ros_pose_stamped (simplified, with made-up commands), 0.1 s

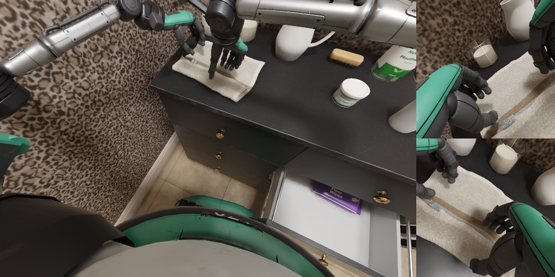R 536 97 907, -10 22 -97, 93 -31 -17, 61, tips 15 9 124, 21 85 125, 4 85 125, -13 85 122, -27 87 109. L 628 193 906, 14 -33 -93, -76 56 -31, 29, tips 15 -24 125, 21 -69 126, 4 -69 125, -12 -70 122, -27 -71 109. Base. Head 14 55. Camera 132 18 1249, 42 14 -90, 24 -97 -4
right_pose: {position: {x: 0.5355, y: 0.0970, z: 0.9066}, orientation: {x: -0.810, y: -0.573, z: -0.025, w: 0.120}}
right_gripper: {position: 0.0607}
right_thumb: {thumb_x: 0.0148, thumb_y: 0.0090, thumb_z: 0.1243}
right_index: {index_x: 0.0211, index_y: 0.0846, index_z: 0.1249}
right_middle: {middle_x: 0.0039, middle_y: 0.0848, middle_z: 0.1253}
right_ring: {ring_x: -0.0128, ring_y: 0.0848, ring_z: 0.1220}
right_little: {little_x: -0.0273, little_y: 0.0873, little_z: 0.1093}
left_pose: {position: {x: 0.6281, y: 0.1934, z: 0.9063}, orientation: {x: 0.429, y: -0.884, z: 0.182, w: 0.009}}
left_gripper: {position: 0.0294}
left_thumb: {thumb_x: 0.0150, thumb_y: -0.0245, thumb_z: 0.1245}
left_index: {index_x: 0.0211, index_y: -0.0688, index_z: 0.1256}
left_middle: {middle_x: 0.0038, middle_y: -0.0690, middle_z: 0.1254}
left_ring: {ring_x: -0.0123, ring_y: -0.0696, ring_z: 0.1218}
left_little: {little_x: -0.0275, little_y: -0.0714, little_z: 0.1094}
base: {forward: 0.0000, left: 0.0000, turn_left: 0.000}
head: {pan: 0.243, tilt: 0.961}

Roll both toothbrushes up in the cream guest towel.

right_pose: {position: {x: 0.5241, y: 0.0886, z: 0.9091}, orientation: {x: -0.808, y: -0.579, z: -0.039, w: 0.100}}
right_gripper: {position: 0.0620}
right_thumb: {thumb_x: 0.0149, thumb_y: 0.0077, thumb_z: 0.1243}
right_middle: {middle_x: 0.0040, middle_y: 0.0846, middle_z: 0.1253}
right_little: {little_x: -0.0273, little_y: 0.0881, little_z: 0.1093}
left_pose: {position: {x: 0.6065, y: 0.2065, z: 0.9086}, orientation: {x: 0.472, y: -0.867, z: 0.158, w: 0.013}}
left_gripper: {position: 0.0334}
left_thumb: {thumb_x: 0.0150, thumb_y: -0.0235, thumb_z: 0.1245}
left_index: {index_x: 0.0211, index_y: -0.0698, index_z: 0.1256}
left_middle: {middle_x: 0.0038, middle_y: -0.0700, middle_z: 0.1254}
left_ring: {ring_x: -0.0124, ring_y: -0.0706, ring_z: 0.1218}
left_little: {little_x: -0.0275, little_y: -0.0724, little_z: 0.1094}
base: {forward: 0.0001, left: 0.0000, turn_left: 0.000}
head: {pan: 0.242, tilt: 0.959}
